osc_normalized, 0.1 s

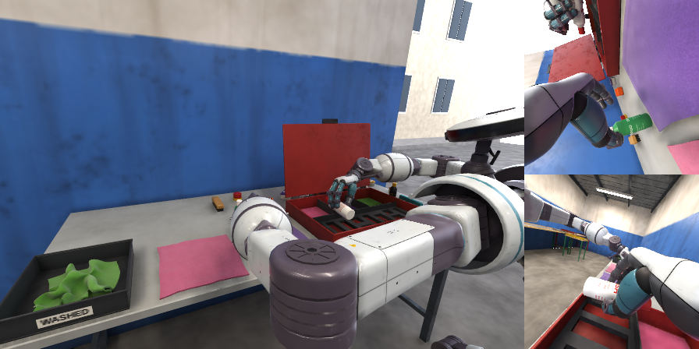R 531 165 954, -36 45 -82, -2 87 49, 40, tips 22 26 153, 30 86 154, 6 86 154. L 662 518 932, 89 18 -41, -20 98 -1, 72, tips 22 -12 153, 30 -104 155, 6 -104 154. Base. Camera -202 868 1361, 87 -40 -28, -41 -91 2

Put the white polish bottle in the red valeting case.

[0.002, 0.052, -0.069, 0.006, 0.020, -0.003, 0.59, 0.000, 0.000, 0.000, 0.000, 0.000, 0.000, 0.000, 0.000, 0.000, 0.000, 0.000, 0.000, 0.000, 0.000, 0.000, -0.21, 0.000, 0.000, 0.000, 0.000, 0.000, 0.000, 0.000, 0.000, 0.000, 0.000, 0.000, 0.000]
